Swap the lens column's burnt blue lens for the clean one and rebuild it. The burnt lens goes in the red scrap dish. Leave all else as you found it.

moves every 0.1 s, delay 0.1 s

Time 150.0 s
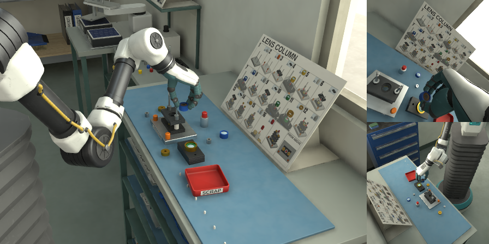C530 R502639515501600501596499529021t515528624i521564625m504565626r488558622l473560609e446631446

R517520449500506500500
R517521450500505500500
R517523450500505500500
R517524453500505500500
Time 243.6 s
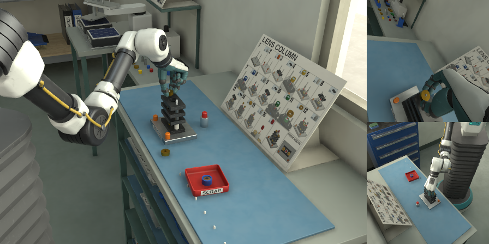C530 R490644548499600500564500577019t514528624i524564625m507562625r490542557l478542551e440625463

R497497501500562499500
R498497501500562499500
R498497501500561499500
R498496501500555498500
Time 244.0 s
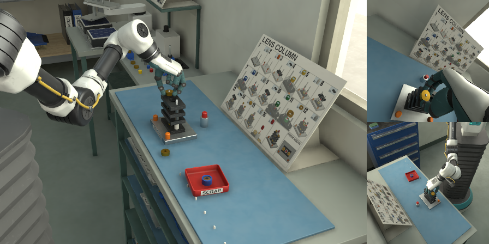C530 R490644548499600499600501504019t514528624i524563625m506562624r490542556l478542551e431618476

R499496501500547498500
R499497501501540499500
R499496501501530499500
R499496501501516499500
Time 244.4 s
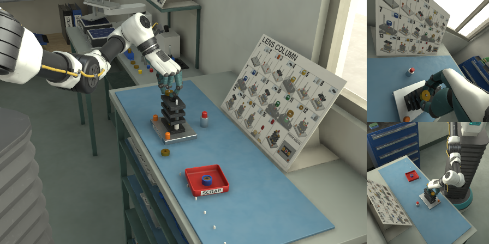C530 R489644548500600499584500445019t514528624i524563625m505562625r490542556l478542551e433603488

hold
hold
Ri499493498m501496499r499501500
R500497501501497500500t502505499i500497499m500498500
R500497501501491500500t500499500i500501500m499500500r500499500
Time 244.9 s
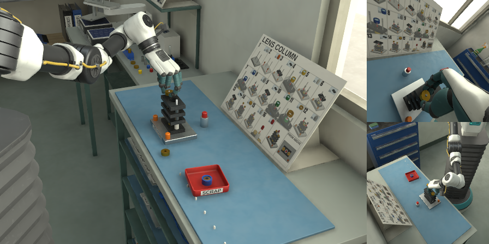C530 R489644548500600499579499439019t514528624i524563625m506562625r490543556l478542551e434597491

R500497501501478499500t500498500i500502500m499502500r501499500
R499497501501466499500t500496500i500504500m500504499
R498498499501455500500t501495500i500506500m501507500r500499502l500499502
R498498499501447500500t501496500m501508500r500499504l500499503
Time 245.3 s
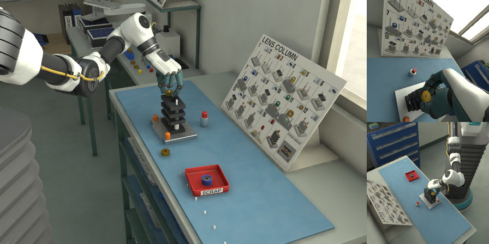C530 R490644549500600499593500462024t514526624i524566625m505565625r491542556l478542551e432607486

R499498498500442499500t501498500m501505500l501498506
R499498498500440499500t501500500m500501500r500499506l500499503
R499498499500439500500
R499498500501439500500r500500504l500500502
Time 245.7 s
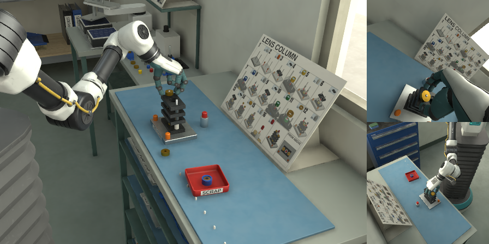C530 R489644548500600499593500537034t515522624i524571625m506571625r491541561l478540556e431622472

R499498500501439500500r500500502
R499498499501439500500r500500502
R499498500500438501500l500500502
R499498500500439501500t500501500i500499500l501499502
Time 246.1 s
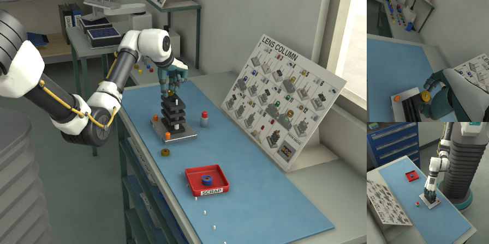C530 R490644548501600500535500594033t515522624i524571625m506571625r491540565l478540557e445625461

R499498499500441501500t500505500i500495500m501496500
R499498499500442501500
R499497499500448502500t500505500i500495500m500496500
R498496499500457502500t500504500i500495500m500495500
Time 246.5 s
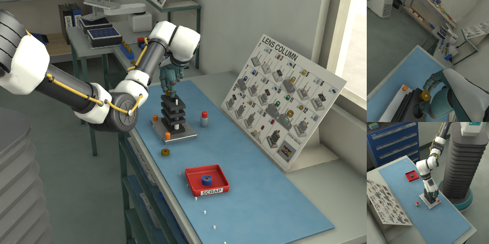C530 R490644548501600500464501593028t515525624i524568625m506569625r491540566l479539559e459614465

R499497499500464501500t500501500i500495500
R498497499500470500500t500499500i500499500m500495500
R498497498500479500500t500503499i499497499m500500499
R498498498500489500500t500508498i499495498m500499499r499500498l500500499
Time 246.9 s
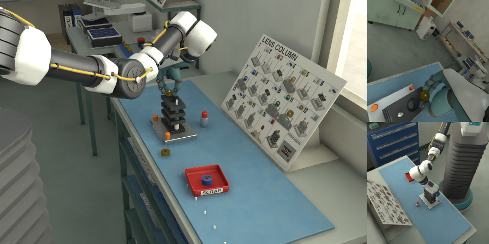C530 R490644549500600500416500554022t515527625i524565626m506563625r491540566l479539559e462598477

R499498498500499500500t501512497i499493498m500498499r500500497l500500497
R499497498500510500500
R499497498500522500500r500500497l501500497
R498498498500529499500m500496499r500500497l501501498
